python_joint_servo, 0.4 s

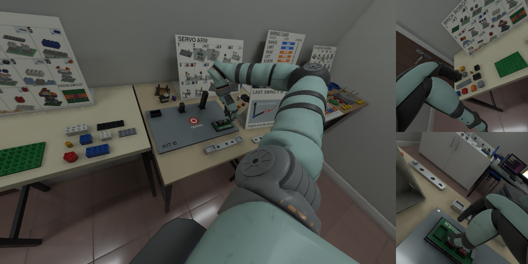R joints 46 106 -52 96 -122 139 -24, 308 -548 866, -11 -20 -97, -94 35 3, 16, tips 13 19 104, 13 59 106, 5 37 61. L joints 106 89 -54 118 123 -107 90, 493 251 1101, 0 0 -100, -100 0 0, 81, tips 13 10 103, 18 -89 104, 3 -90 105. Torso joints 155. Base. Head -49 41. Camera 174 -65 1262, 32 -57 -75, -73 -66 19
right.servo_j([0.795, 1.854, -0.901, 1.669, -2.136, 2.430, -0.423])
right.gripper.move(0.016)
right.move_thumb(0.013, 0.019, 0.104)
right.move_index(0.013, 0.059, 0.106)
right.move_middle(0.005, 0.037, 0.061)
left.servo_j([1.852, 1.561, -0.949, 2.063, 2.149, -1.868, 1.573])
left.gripper.move(0.081)
left.move_thumb(0.013, 0.010, 0.103)
left.move_index(0.018, -0.089, 0.104)
left.move_middle(0.003, -0.090, 0.105)
torso.move(0.155)
base.move(0.000, 0.000, 0.000)
head.move(-0.857, 0.710)

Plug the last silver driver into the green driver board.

right.servo_j([0.731, 2.116, -0.985, 1.641, -2.055, 2.325, -1.087])
right.move_index(0.013, 0.058, 0.106)
right.move_middle(0.005, 0.037, 0.062)
left.servo_j([1.851, 1.559, -0.950, 2.062, 2.147, -1.868, 1.573])
